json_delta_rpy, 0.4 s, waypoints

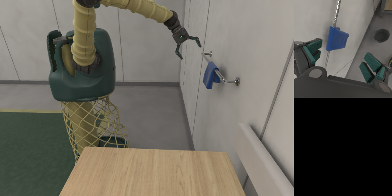R 735 -210 1269, 58 0 -82, -82 0 -58, 112. Camera 554 -1327 1537, -7 88 -46, 100 7 -2

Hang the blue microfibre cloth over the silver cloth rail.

{"arm": {"position": {"x": -26.3, "y": -4.9, "z": 21.4}, "rotation": {"roll": -0.1, "pitch": 0.2, "yaw": -0.1}}}
